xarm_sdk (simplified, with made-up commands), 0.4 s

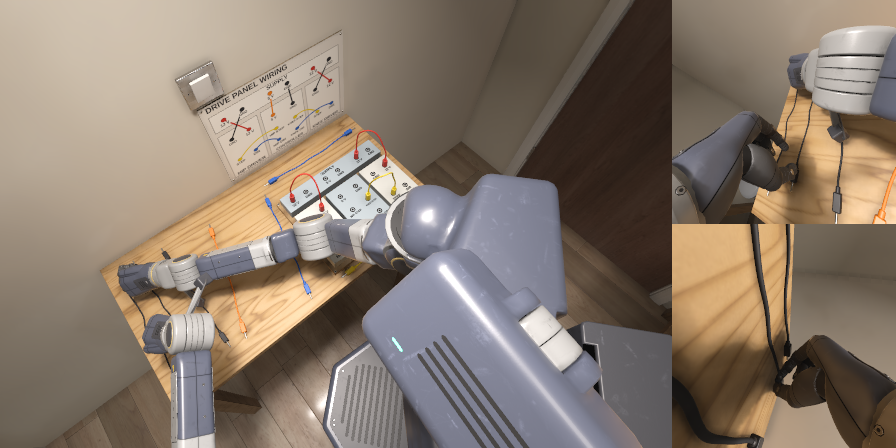R 757 -176 11, 61 -53 -58, 66 75 0, 0, tips 15 37 125, 15 60 126, 7 43 74, -10 40 66, -21 39 59. L 555 -34 85, -1 -2 -100, -100 2 1, 10, tips 15 -29 124, 16 -65 126, 6 -44 74, -10 -40 66, -22 -39 60. Base. Camera 154 71 957, 11 -44 -89, -98 -18 -3
right.set_servo_cartesian([757.4, -176.0, 11.5, 179.7, 54.3, 138.8])
right.set_gripper_position(0)
right.move_thumb(14.9, 36.8, 124.6)
right.move_index(15.4, 60.1, 126.0)
right.move_middle(6.7, 43.4, 73.8)
right.move_ring(-9.6, 40.1, 65.7)
right.move_little(-21.5, 39.2, 59.2)
left.set_servo_cartesian([555.4, -33.6, 84.8, 179.6, -1.1, -91.1])
left.set_gripper_position(92)
left.move_thumb(15.3, -28.9, 124.0)
left.move_index(15.5, -65.0, 125.5)
left.move_middle(6.2, -43.7, 74.2)
left.move_ring(-10.1, -40.0, 65.9)
left.move_little(-21.6, -39.3, 59.5)
base.move(0.0, 0.0, 0.0)

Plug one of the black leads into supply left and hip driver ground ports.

right.set_servo_cartesian([749.9, -185.4, 25.6, 180.0, 50.1, 136.7])
right.move_thumb(16.0, 48.7, 120.9)
right.move_index(17.7, 47.1, 121.4)
right.move_middle(6.7, 43.5, 69.2)
right.move_ring(-9.6, 40.0, 60.4)
right.move_little(-20.4, 40.2, 54.9)
left.set_servo_cartesian([555.7, -33.7, 84.7, 179.6, -1.1, -91.1])
left.move_thumb(15.4, -28.7, 124.1)
left.move_index(15.4, -64.9, 125.5)
left.move_middle(6.1, -43.7, 74.4)
left.move_ring(-10.2, -39.9, 65.9)
left.move_little(-21.3, -39.3, 59.6)
